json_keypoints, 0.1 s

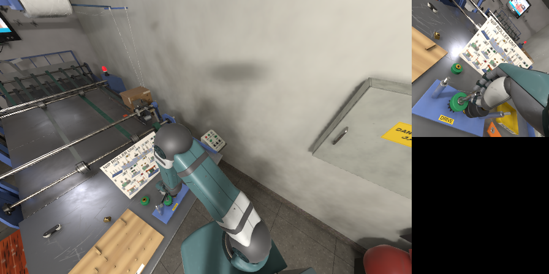R 440 261 182, 0 0 -100, 84 54 0, 12, tips 15 31 124, 23 57 125, 6 60 126. Base. Camera 18 146 993, 68 -24 -69, -33 -94 0
{"arm": {"points": [439.6, 261.0, 301.7, 426.0, 252.5, 181.7, 453.3, 269.9, 181.7], "thumb": [15.0, 31.3, 124.0], "index": [23.4, 57.3, 125.3], "middle": [6.1, 60.1, 125.5]}, "base": [0.0, 0.0, 0.000]}

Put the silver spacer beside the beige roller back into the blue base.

{"arm": {"points": [439.9, 264.7, 301.1, 431.3, 259.3, 181.1, 448.5, 270.4, 181.1], "thumb": [15.5, 46.4, 119.1], "index": [22.1, 50.5, 123.0], "middle": [5.5, 51.2, 121.6]}, "base": [0.1, 0.0, 0.000]}
